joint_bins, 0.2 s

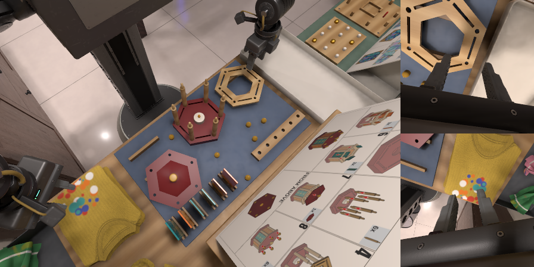R joints 130 53 -125 120 -78 20 117, 440 -379 241, 0 0 -100, 57 -82 0, 31. L joints 111 39 -124 128 -64 1 -3, 422 275 121, 0 0 -100, -6 100 0, 51. Torso joints 725. Base. Camera 666 -186 703, -28 23 -93, 67 74 -1

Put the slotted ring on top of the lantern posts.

128 128 128 128 128 128 128 72 115 129 125 123 132 116 113 118 128 128 128 128
